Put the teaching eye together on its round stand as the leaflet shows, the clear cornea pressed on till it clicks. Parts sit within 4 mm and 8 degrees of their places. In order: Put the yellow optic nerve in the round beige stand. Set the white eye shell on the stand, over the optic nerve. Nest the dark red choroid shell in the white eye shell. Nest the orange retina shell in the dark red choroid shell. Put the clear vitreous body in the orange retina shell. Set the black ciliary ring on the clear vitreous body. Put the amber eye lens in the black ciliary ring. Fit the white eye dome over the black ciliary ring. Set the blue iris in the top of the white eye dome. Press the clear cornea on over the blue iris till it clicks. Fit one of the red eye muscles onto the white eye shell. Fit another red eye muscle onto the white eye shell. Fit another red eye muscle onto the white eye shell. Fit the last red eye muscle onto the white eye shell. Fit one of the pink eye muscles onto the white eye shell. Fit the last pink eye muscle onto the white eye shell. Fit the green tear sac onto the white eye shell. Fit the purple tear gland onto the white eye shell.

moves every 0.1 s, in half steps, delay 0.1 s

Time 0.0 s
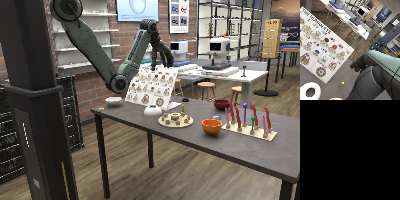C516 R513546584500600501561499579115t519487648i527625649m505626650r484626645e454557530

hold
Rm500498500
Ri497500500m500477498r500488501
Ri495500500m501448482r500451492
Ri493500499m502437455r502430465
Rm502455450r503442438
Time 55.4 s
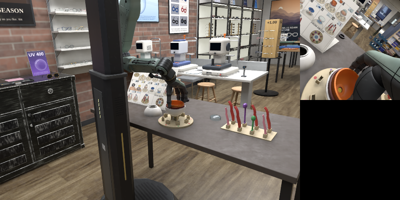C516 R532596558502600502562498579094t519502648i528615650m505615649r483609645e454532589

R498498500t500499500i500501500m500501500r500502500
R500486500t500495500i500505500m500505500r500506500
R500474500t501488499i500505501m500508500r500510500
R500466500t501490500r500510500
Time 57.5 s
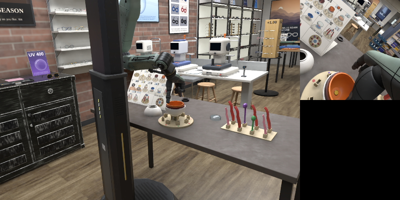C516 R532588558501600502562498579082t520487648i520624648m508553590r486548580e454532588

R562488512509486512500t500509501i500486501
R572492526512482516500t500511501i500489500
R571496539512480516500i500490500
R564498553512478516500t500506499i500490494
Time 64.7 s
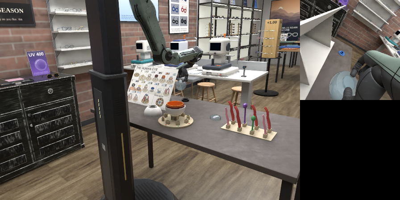C516 R560589664493600500448496586019t523530629i524581631m508554576r486551568e518532585

R548482409497530503500
R542482406497530503500
R537482405497530503500
R531484404497528503500
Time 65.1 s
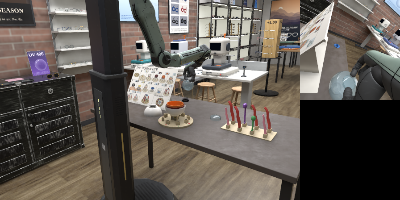C516 R570585646491600501467496594019t523530629i524581631m508554576r486551568e515535577

R522484402497528503500
R514486400497528503500
R507488398497528503500
R501488399497528503500
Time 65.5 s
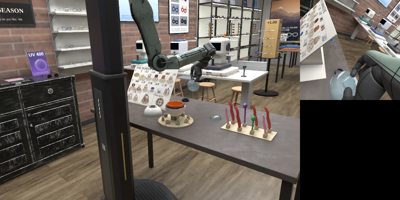C516 R575581622489599502492497600019t523530629i524581631m508554576r486551568e506539565

R493488399499528502500
R486488396499528502500
R476490399499528502500
R467492401496528501500
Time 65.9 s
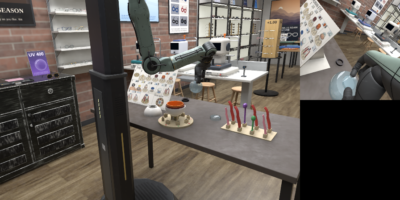C516 R573578599489599505515497599019t523530629i524581631m508554576r486551568e495541560

R459492403496526501500
R451492407496526501500
R443496413496526499500
R434500419496526499500
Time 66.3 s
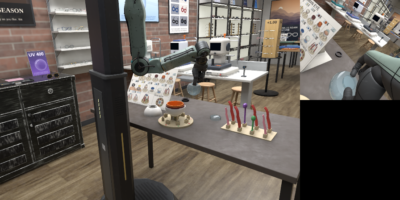C516 R564576578490599507535497593018t523530629i524581631m508554576r486551568e480541561

R426502431495526497500
R421502443493524496500
R420506457491520496500
R423512469490518494500
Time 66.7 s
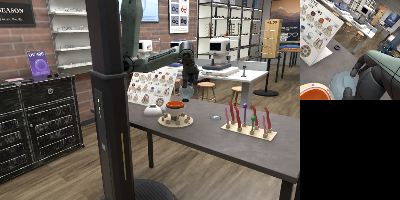C516 R547576563495600506553497585018t523530629i524581631m508554576r486551568e463538573

R433520477492516494500
R454536488493510496500
R476550495493504497500
R491552498
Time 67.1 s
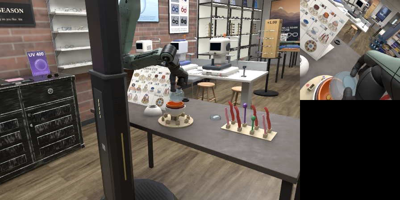C516 R536581559500600502561498579018t523530629i524581631m508554576r486551568e455533584

R498540499
R500520498
hold
hold
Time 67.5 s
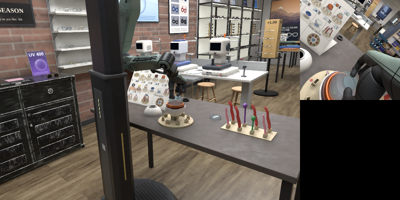C516 R535590558501600501562499579019t523530629i524581631m508554576r486551568e454533586

hold
R500500498
R499506496
R500514498
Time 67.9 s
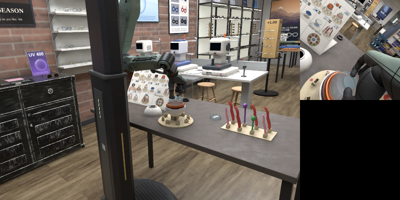C516 R535590558501600501562499579019t523530629i524581631m508554576r486551568e454533586

R500522500
R500524500
R500514500
hold
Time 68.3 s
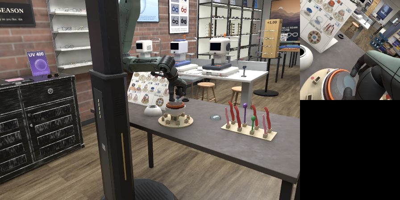C516 R534594558500600501562499579019t523530629i524581631m508554576r486551568e454533586

R500500500
hold
R500500500t502511496i501489496
R500502500t500504499i500496499
R498504500t500499500i501500500
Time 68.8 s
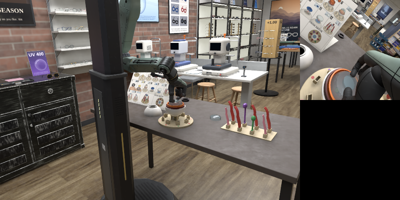C516 R534595558501600501562499579019t523530629i523581631m508554576r486551568e454533586

R498504500i500501500
Rt500499500
Rt500499500i500501500
R500498500t500496500i500503500
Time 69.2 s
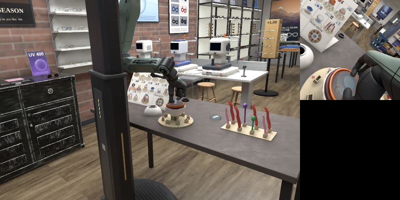C516 R534595558501600501562499579021t523528629i523583631m508554576r486551568e454533586

R500488502t499492501i499508500m500499504r500499503
R500476502t499494499i499507499m500500507r500498507
R500464500t499498499i499504499m500500507r500497508
R500460500t500501499m500500507r500499507
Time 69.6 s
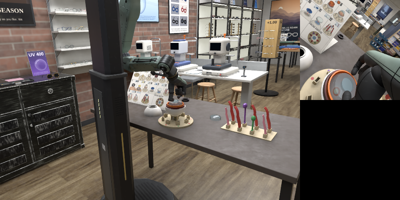C516 R534592558501600500562499579031t522521629i522590630m508553581r486549573e454532586

R500462500m500499506r500500505
R500468500t500501500i500499500m500499505r500500503
R500482500
hold
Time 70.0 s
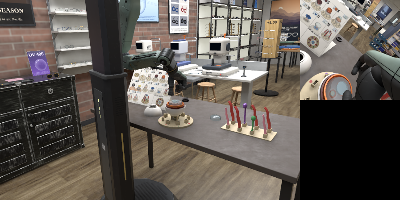C516 R534584558501600500562499579029t522523629i522589630m508552589r486548579e454532586

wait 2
Rt500498504i500504506m499500505
Rt501489515i501515517m498506527
Rt500476519i504527518m498533551
Rt499470513i507528510m501563551
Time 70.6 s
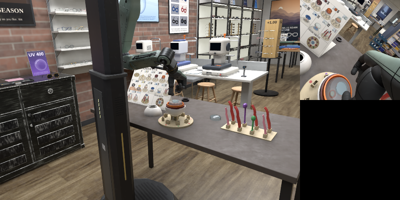C516 R534584558501600501562499579043t523516640i522601644m506554608r486548579e454533586

Rt498478504i505514503m503558530
Rt498490500i504503501m501535508
Rt498496499i503502500m501518500
hold
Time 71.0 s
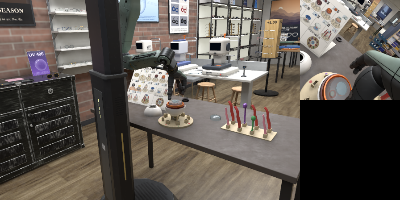C516 R534584558501600501562499579112t520489648i530623650m508618650r486548579e454533586

hold
R531490499503494503500t500504501i500497500m500495500
R560484500506486507500t500508501i500494500m500490500
R576494511507480511500t500510501i500492500m500488500
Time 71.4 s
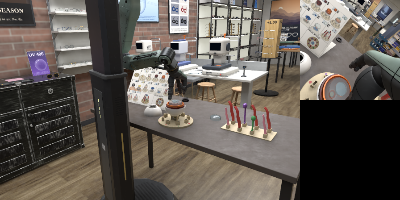C516 R538582558499600502559499581112t520490648i531620651m509622650r486548579e459536578

R581504528509476514500t500510500i500493499m500489500
R577510550509472514500t500510500i500493499m500490500
R571514566509472512500t500510500i500491500m500490500
R561518578507472511500t500505500i500490500m500495500
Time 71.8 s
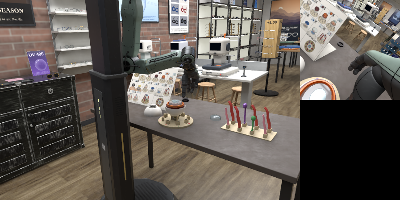C516 R555584566487599506542500591086t520503649i531609650m509607650r486548579e477541562

R555522584506472509500t500503500i500496500m500496500
R550524589506470507500t500503500i500497500
R542526593505470505500
R533526597504470501500t499500500i500500499
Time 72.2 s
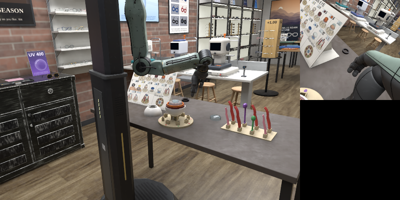C516 R565588583479598504523501597075t520508649i531603650m508602650r486548579e490541559

R523526599501470498500t500508500i500496500m500495500r500500499
R515526599501470498500t500501500i500499500m500499500r500500501
R511526600503470495500i500501500m500501500r500500501
R507526601504470493500t500498500i500501500m500502500
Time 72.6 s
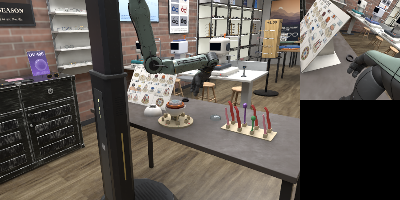C516 R571595607477597499496501600068t520513649i531600650m508600650r486548579e507539564

R503526600504470493500
R497528599504468491500
R491530601506468488500
R486530600506468488500
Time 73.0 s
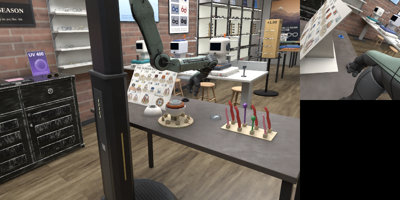C516 R571601629484599495472500596071t520511649i531601650m508601650r486548580e516535573

R482530599507470488500
R480532597509470486500
R476536592509470486500
R479534575509474488500
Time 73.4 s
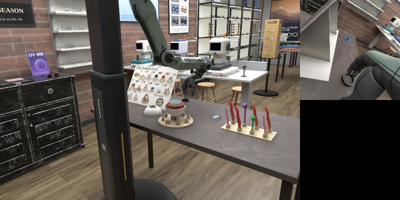C516 R567608651494600497450500587071t520511649i531601650m508601650r486548580e521531585

R484532553508480492500
R492522529507490494500
R498510509
hold
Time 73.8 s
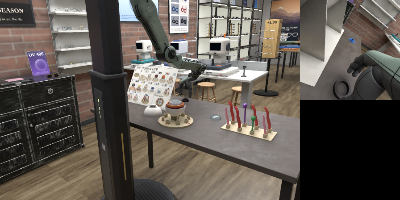C516 R565614661499600500440499580071t520511649i531601650m508601650r486548580e523529590

hold
R498512499
R496524499
R496534499
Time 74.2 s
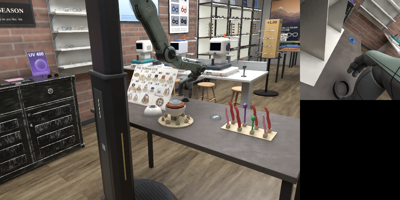C516 R564616661499600501440499580071t520511649i531601650m508601650r486548580e524529590

R498536499
R498522499
R500506500
hold
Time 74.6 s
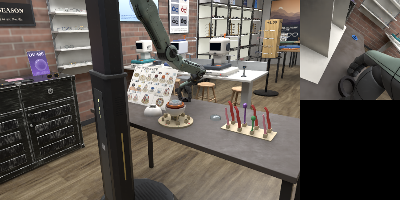C516 R563622660499600501440499580071t520511649i531601650m508601650r486548580e525527591

hold
R500502500t500501500i500498500m500498500
R502504500t500504500i500495500m500495500
hold
Ri500495500m500495500
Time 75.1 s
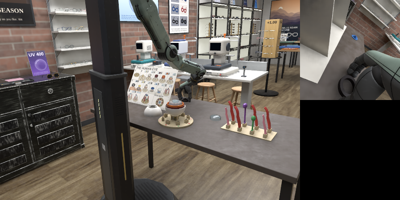C516 R564622661500600501440499580066t520512649i531597650m508597650r486548580e526527591

Rt499504500i500495500m500495500
Ri500495500m500495500
Rt499504500i500495500m500495500
Rt500505500i500495500m500495500
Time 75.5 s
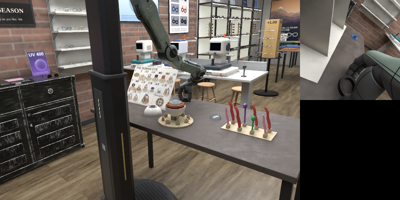C516 R564622661500600501440499580058t520514649i531591650m508592650r486548580e526527591

Ri500495500m500495500
Rt500505500i500495500m500495500
Rt500501500i500495500m500499500
Ri500494500
Rt500505499i500498499m500498499r500500499
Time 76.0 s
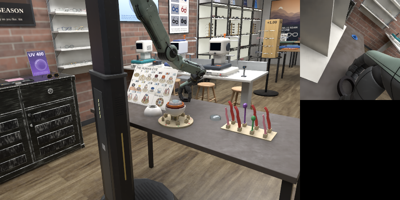C516 R564622661500600501440499580053t519515649i531586650m508588650r486548580e526527591

R500502498t500511499i500497499m500495499r500500497
R500496498t501516498i499495498m499493498r500500496
R500484500i499494499r500500496
R500460500t501515498i499493499m500492498r500500497
